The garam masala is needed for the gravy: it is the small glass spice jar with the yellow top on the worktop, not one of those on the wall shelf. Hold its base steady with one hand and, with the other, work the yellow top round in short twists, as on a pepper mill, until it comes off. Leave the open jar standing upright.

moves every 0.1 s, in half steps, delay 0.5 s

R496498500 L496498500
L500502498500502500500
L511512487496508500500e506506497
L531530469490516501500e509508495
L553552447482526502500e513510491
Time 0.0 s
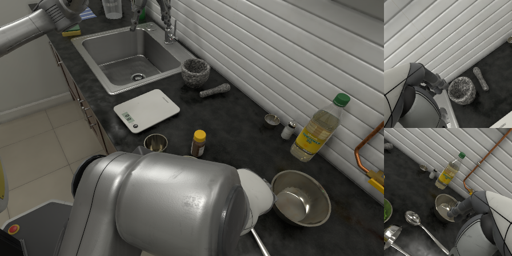C548 R521591287500600501581499559104t509490633i525612635m507613635r489613631e461584204 L472584436501600499419501442104t509510633i525388635m507387635r489387631e392589454

L568570424474536501500e515516489
L578584405464542498500e521520486
L579590389454542494500e524530484
L578592379449540491500e524532482
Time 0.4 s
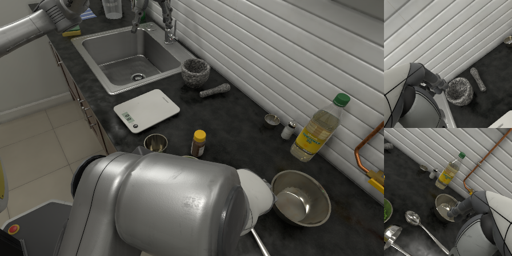C548 R521591287500600501581499559104t509490633i525612635m507613635r489613631e461584204 L474585434501600498417499445104t509510633i525388635m506387635r489387631e393590454

Re500496502 L572588380443534488500e524532482
L569576388441524484500e524532484
L562564404441514482500e520534484
L556552423445506483500e518532484
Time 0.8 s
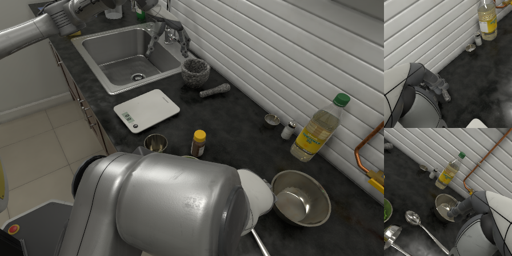C548 R521591287500600501581499559104t509490633i525612635m507613635r489613631e461584204 L491603414495596474404488473104t509510633i525388635m506387635r489387631e398593451

L550540445453498483500e518530484
L544530464461492486500e513518487
L532522477471492489500e513516487
L519512488481494492500e509514491
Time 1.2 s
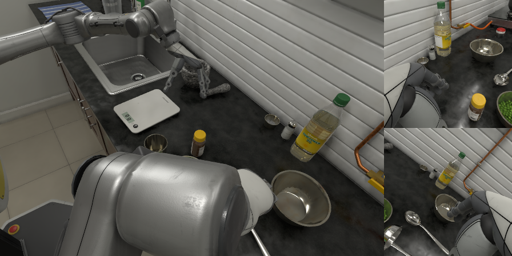C548 R521591287500600501581499559104t509490633i525612635m507613635r489613631e461584204 L505618392494583444401490495104t509510633i525388635m506387635r489387631e402597447

L506502497
L498502500
hold
hold
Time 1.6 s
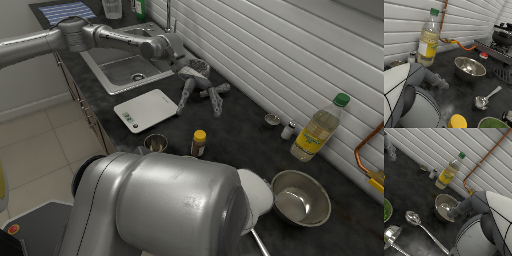C548 R521591287500600501581499559104t509490633i525612635m507613635r489613631e461584204 L515626380501563422400498497104t509510633i525388635m506387635r489387631e405602444

hold
hold
L496496502
L494496501
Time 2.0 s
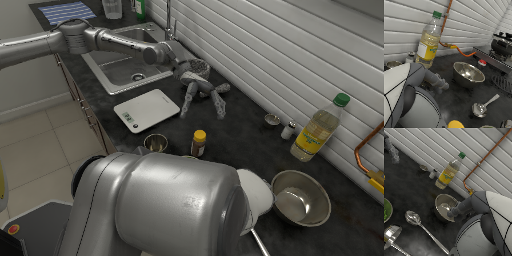C548 R521591287500600501581499559104t509490633i525612635m507613635r489613631e461584204 L517627378504558419400500495104t509510633i525388635m506387635r489387631e406603444

hold
hold
hold
Re506504505
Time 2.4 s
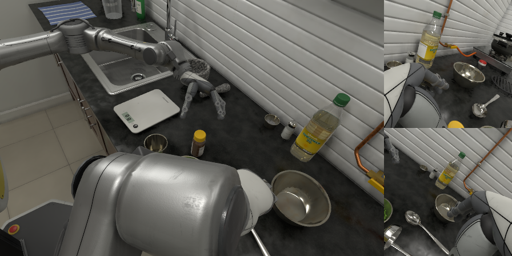C548 R521591287500600501581499559104t509490633i525612635m507613635r489613631e461584204 L517627378504558419400500495104t509510633i525388635m506387635r489387631e405603444

Re513516507
Re519524510
Re527532515
Re528536517
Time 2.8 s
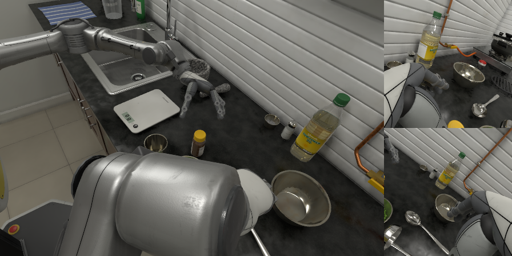C548 R521591287500600501581499559104t509490633i525612635m507613635r489613631e461584204 L517627378504558419400500495104t509510633i525388635m506387635r489387631e405603444

Re532540521
Re537548528
Re539550532
R497498506t500502501i500498501m500498500r500498500e535540532 Lt500498501i500502501m500502500r500502500
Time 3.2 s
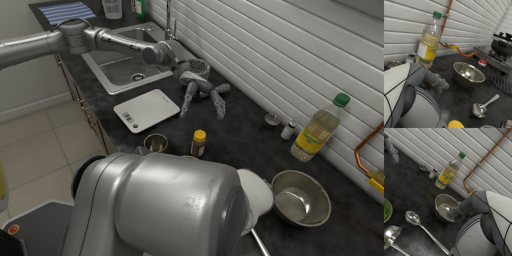C548 R521591287500600502581499559104t509490633i525612635m507613635r489613631e465589206 L517627378504558419400500495104t509510633i525388635m506387635r489387631e405603444

R496498522500506500500t501505501i500495501m500494500r500495500e518498520 L496506498t501495501i500505501m500506500r500506500
R492500543498514500500t501508500i500492500m500491500r500491500e503460506 L496512496t501492500i500509500m500509500r500509500
R491504569498522500500t502510500i500492499m500490500r500490500e505438511 L497524494t502490500i500508499m500510500r500510500
R495506588500526498500t502510500m500490500r500489500e523442532 L497526492t502490500i500505499m500510500r500510500
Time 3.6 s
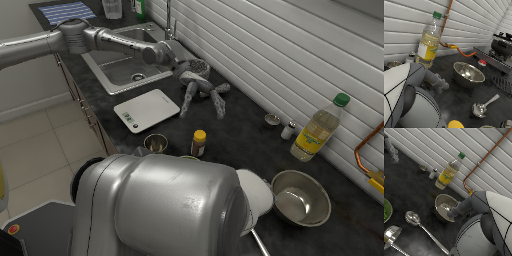C548 R521591287500600502581499559104t509490633i525612635m507613635r489613631e472599211 L517627378504558419400500495104t509510633i525388635m506387635r489387631e405603444

R498514598502532498500t502510500i500494499m500489500r500489500e552472565 L497536490t502490500i500505499m500511500r500511500
R498520604502536500500t502511500i500492500m500489500r500489500e577508598 L497540488t501495500i500505500m500505500r500505500
R495522608502536500500t502510500i500490500m500489500r500490500 L497542488t501496500m500505500r500505500
R491524610502536498500t501504500i500494500m500495500r500495500 L497542488t501497500i500505500m500503500r500503500
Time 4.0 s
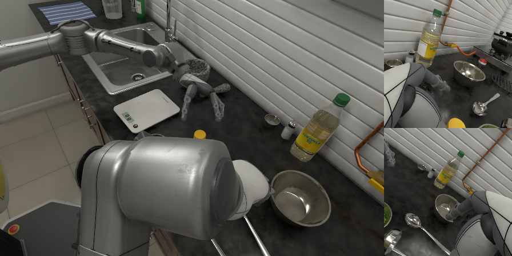C548 R520592295500600500585500552088t510499634i525602636m506604635r489604631e475593214 L517629378504558419400500495088t510501634i525398636m506396635r489396631e405605444

R490524605502538498500t501503500i500494500m500497500r500497500e555494616 L495536487t500493500m500502500
R490528600500538498500t500505500i500496500m500498500e538472602 L493538487t502472497i499516500m500508499
R493530592500538498500t502525496i499486499m500492499e527460595 L495538485t500500501i500502500m500501500
R493534588500538498500t500501500i500498500m500499500e519458588 L497536486t499506500
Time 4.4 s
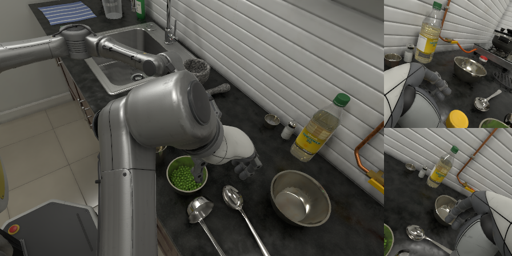C548 R520595313500600501595500533067t512510634i525595635m506592635r489592631e484590226 L517637376504558419400500495072t511493634i525403635m506405635r489405631e406608443

R494538584502538500500e512450586 L499532486t497515501
R492540578502538498500e508456587 L497528490
R493542572500538498500e505466589 L497520490t500502500
R493546570500538498500t500498500e501470591 L497512492
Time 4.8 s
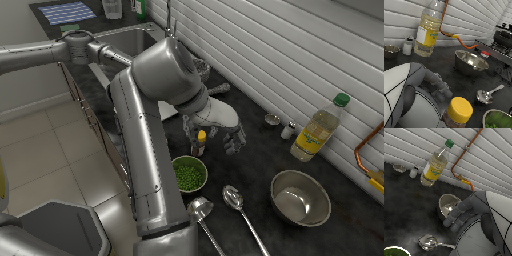C548 R519602336501600500600499502049t514520634i524585635m506585635r489588631e497587254 L517646373504558419400500495046t514475633i524415636m506412635r489408631e406614442

R496550566502538500500e497474590 L496504496
R496552562502538500500e495482588
R497550552500534498500e492486580
R498544542500530498500e491492569
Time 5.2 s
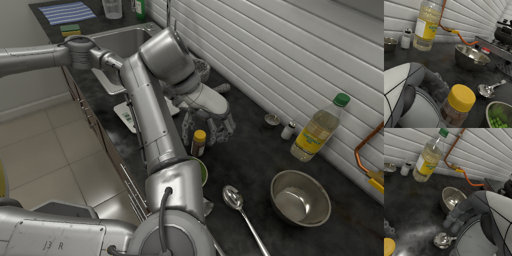C548 R518611352501600500597499475054t513516634i525586635m506586635r489588631e499578272 L517653370504558419400500495065t512490634i524409635m506409635r489408631e407617440

R497534528500522498500e493496550
R496522518502514500500e495498536
R495510508502506500500e498502520
Re499502510
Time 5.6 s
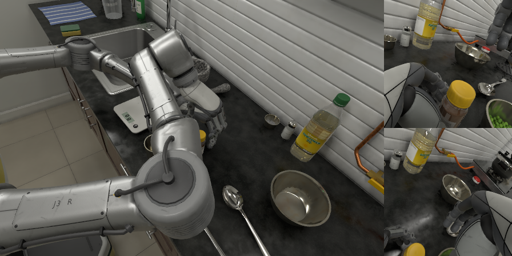C548 R518620364501600500588499452055t513515634i525586635m506586635r489588631e498574286 L517653370504558419400500495065t512490634i524409635m506409635r489408631e407618440

hold
hold
hold
hold
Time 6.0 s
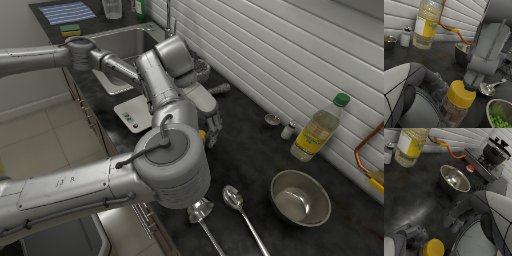C548 R518627369501600500580499440055t513515634i525586635m506586635r489588631e496572296 L517654370504558419400500495065t512490634i524409635m506409635r489408631e407617440

R496496500
hold
hold
hold
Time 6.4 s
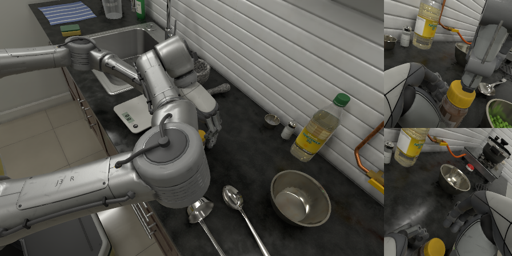C548 R518627369501600500580499440055t513515634i525586635m506586635r489588631e496572296 L517653370504558419400500495065t512490634i524409635m506409635r489408631e407618440

R498504502 L496500500t500499500i500502500m500502500r500502500
R498510502e497496510 L494502499t501495500i500506500m500506500r500506500
R496518502e497494512 Lt501492500i500509500m500509500r500509500
R496520502e497494510 Lt502490500i500510500m500510500r500510500
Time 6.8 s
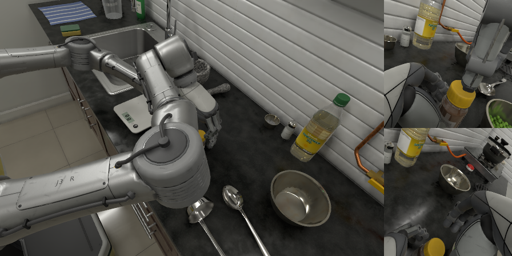C548 R518627369501600500580499440055t513515634i525586635m506586635r489588631e496572296 L517653370504558419400500495065t512490634i524409635m506409635r489408631e407618440

R498524502e499502512 Lt502490500m500505500r500510500
R498524500e497498512 L496500500t501496500i500505500m500505500r500505500
R498526500e497498512 L498502500t500497500i500504500m500504500r500504500
R498522500e499502512 L498504500t500501500i500501500m500501500r500502500
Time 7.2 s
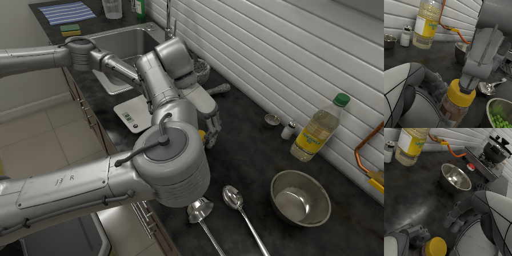C548 R518629370501600500580499440055t513515634i525586635m506586635r489588631e496571297 L517654370504558419400500495055t513486634i524414635m506414635r489413631e407618440

R498518500e499500512 L496504500t501483496i499509498m500504498r500504500
R498512500e497496510 L496504500t504462486i498521494m500510496
R496506500e497496508 Lt507449475i498529489m500515494
R496500500 Lt505454479i498527490m500515495
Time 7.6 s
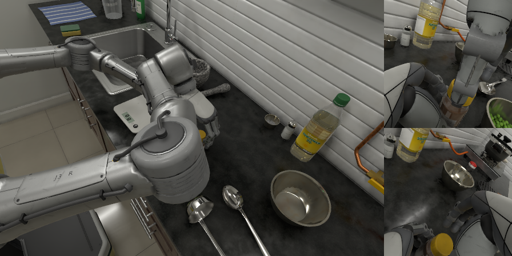C548 R518635370501600500580499440055t513515634i525586635m506586635r489588631e495570298 L517654370504558419400500495040t514478634i525422635m506421635r489422631e407618440

Lt505458482i497528491m499517495r500508498
Lt503463486i497523493m499515496r500507498
Rt500502500i500499500m500498500r500498500 Lt504461484i497525492r500507498
R502498500t501505500i500495500m500495500r500495500 Lt507447472i497533487m500519494r500509498
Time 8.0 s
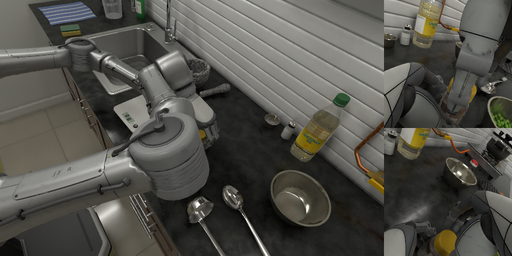C548 R518638370501600500580499440055t513515634i525586635m506586635r489588631e495568299 L517655370504558419400500495034t515473633i525423635m507421635r489425631e407619440

R504498502t501508500i500492500m500491500r500492500 Lt508445469i497535486m500520493
Rt502510500i500489500m500490500r500490500 Lt508443467i497538484m499523492
Rt502510500i500489500m500489500r500489500 L496502500t508443467r501509497
Rt501509500i500489500r500489500 Lt508443467
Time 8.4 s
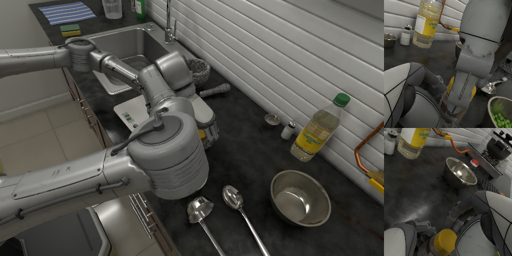C548 R518638370501600500580499440055t513515634i525586635m506586635r489588631e495568299 L517655370504558419400500495034t515473633i525424635m506422635r489426631e407619440

Rt500497500i500489500m500502500r500489500 L496502500t508442466i495535485m500522493r500509497
R498500502500498500500t502522494i499490497m500493497r500496500 Lt509441466
R498500502500496500500t505544482i497480492m500487495 Lt509441466
R496500502500490500500t506548478i497478489m500485494 Lt509441466
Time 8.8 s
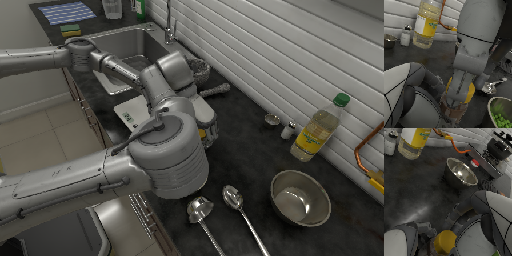C548 R519638370501600500580499440036t514524634i525576635m506577636r489578631e495569299 L517655370504558419400501495033t515474634i525425635m506423635r488427631e407619440

R496498500500482498500t505542482i497478491 Lt508441466
R496498500500474500500t505544480i497473489m499481493r500498500 Lt508441466i497536485
R498496500500468500500t506548476i497469487m499478492 Lt508441466r501508498
R498498500500462500500t507553470i497466484m500476491 Lt508441466
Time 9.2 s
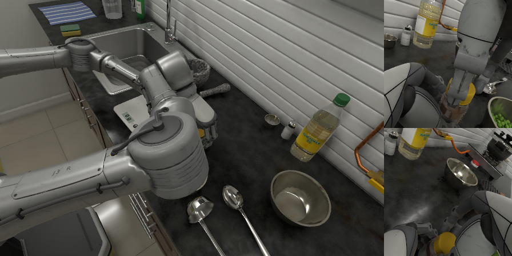C548 R519638370501600500581499441030t515527634i525571636m506575635r489568631e495569299 L517655370504558419400501495033t515474634i525426635m506423635r488427631e407619440

R496498500500456500500t508555468i499464483r500490496 Lt508441465i498536484
R496496498500450500500t508555468m502476490r500491497 Lt508441465
R496496498500442500500t507553468i495467484m502473489r500493497e505502448 Lt508441465r502507499
R496496496502430500500t507554468r501497499 Lt508441465
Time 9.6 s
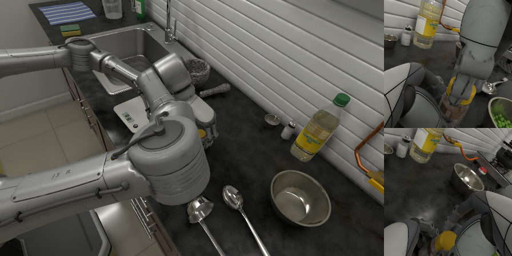C548 R519638371501600500589499454029t515529633i522572635m504576636r489567632e496569296 L517655370505558419400501495033t514474634i523426635m506424635r487428630e407618440

R496496496502418500500t507553468r502501500 Lt508441465
R496496496500410500500t507552469r502500500e500510416 Lt508441465
R498496496500410500500t507552469m500473488r501498499 Lt508441465
R500496496502410500500t507552469i494472486r501491496 Lt508441466r501508498
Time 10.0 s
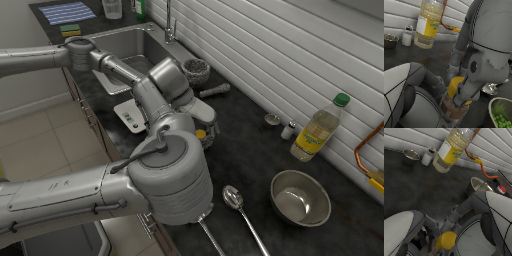C548 R518638371501600500599499485027t515530633i525570635m505576636r487564631e496569288 L517655370505558419400500494033t514474634i525426635m506424635r488428630e407618440

R501496494502418500500t507553469 L494502499498502500500t507442466
R501496494502448500500t507553469m501473488r501490496 Lt507442467
R502496496502478500500t507553469i494473487 Lt507442467
Rt506553469 Lt507442466
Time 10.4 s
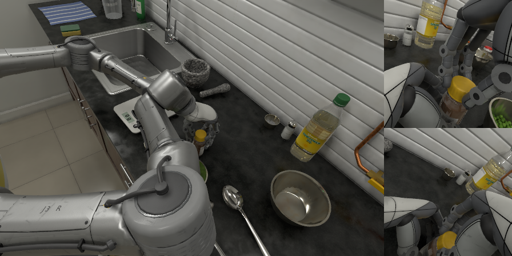C548 R518638371501600500591499542025t515531633i527566634m506577637r488567632e497570272 L517655370505558419400500494033t515473634i525425636m506423635r488428631e407618440

Rt506553469 Lt507442466i496538483
Rt504543480i496478491m500479492r501493497 Lt504453479i497529489m500517494r501507498
R502498498t501516496i499492498m500493498r501498499 Lt501483496i499510498m500506499r500502499
R502498498500502498500t500499500i501500500m500501500r500501500 L494500499t500501500i499500500m500501500r500499500
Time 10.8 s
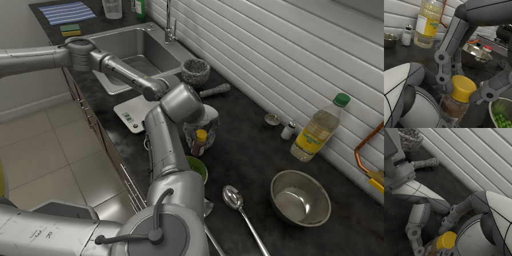C548 R517638371500600501568499573025t515531633i527566634m505577636r488567631e496572264 L517655370504558419400500495033t515473634i525425636m506423635r488427631e407618440

R502498500500504498500 Li499500500m499500500
Ri500501500m500501500r500501500 L494498499t500501500i500500499m500500499r500499500
R500498500500506500500t500501500r500501500 L494496499r500499500
R498498500500514500500t500499500i499503500m500503500r500503500e501496514 L494494499t500502500i500499500m500498500r500497500
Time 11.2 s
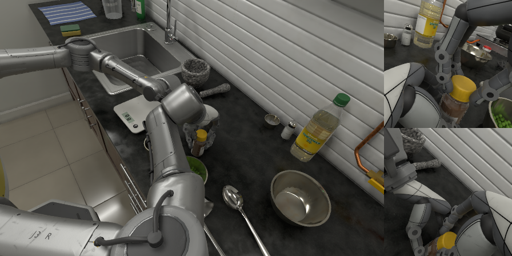C548 R517638371500600501568499574026t515530633i526567635m506577637r488567631e496572263 L517655370504558419400500495034t515473634i526424636m507422635r488427631e407618440

R498498500500536500500t499494500i499508500m500506499r501510500 Lt499506500i499496500m500495500r500493500
R498498502500560498500t498490500i499514500m501508499r501515499 L494492499t499509500i499492500m500491500r500490500
R498498502498584500500t498489500i498516500m501508499r501516499e509494575 L494492499t499506500i499493499m500494500r500493500
R500498502498600500500t499494500i499509500m501504499r501509500 L496494500t500502500i500498500m500498500
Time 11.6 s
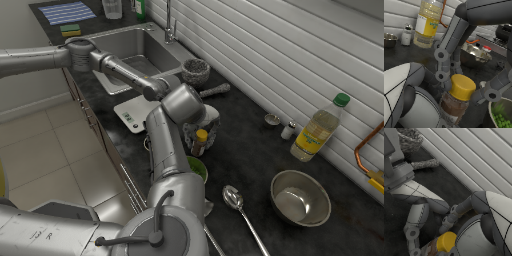C548 R518638371500600502569499572030t515527633i527569635m506579637r487568632e496572263 L517655370504558419400500495039t514475634i526421636m506420636r488426631e407618440

R500498504498606498500m500500499e501488609 Li500502500m500502500
R500498504498608498500m500498500 Lt500499500i500504500m500503500
R500498502498608500500m500497500r500499500e491496612 Lm500503500
R498496500498602500500t500501501i500500501e486494603 Lm500503500
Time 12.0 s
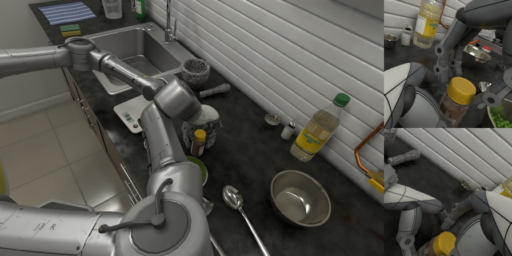C548 R518638370500600502592499540050t513518633i525582635m506587636r488583631e497571271 L517654370504558419400500495054t513483634i525414636m506412635r488416631e406618441

R496496500496566498500m500499500
Re490492537
R496498500498504500500
hold
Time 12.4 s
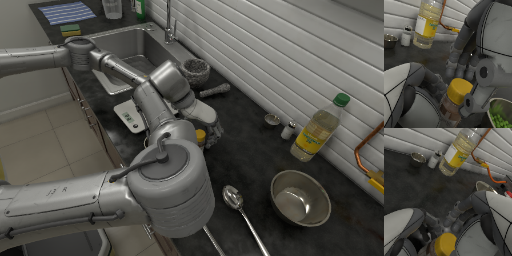C548 R519638370501600502594500466054t513516633i525586635m507586635r489586631e496569291 L517654370504558418400500495050t513482634i525417635m506415635r488416631e407618440

R498498500
Rt500502500i500498500m500498500r500498500 Lt500499500i500502500m500502500r501502500
R494498497t501505500i500494500m500495500r500495500 L496496498t501496500i500505500m500505500r501505500
R492498495t501508500i500491500m500492500r500492500 L496496496m500505500
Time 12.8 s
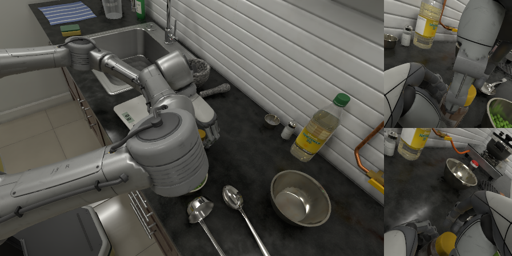C548 R519638370502600500580499440053t513517634i525586636m507585635r489586631e494567299 L517654370504558418400500495049t513482634i525417635m506417635r488416631e406618440

R492496495t502510500m500490500r500490500 Lt501496500i500505500m500505500r500505500
R494498495500498500500t501504500i500494500m500495500r500495500 Lt501497500m501500500
R496498498500496500500t501504500i500495500r500495500 L496502498t500497501m500499500
R496498500500490500500t502522494i499487497m500494498r500495500 L496504498t500491499i500505499m500504499r500503500
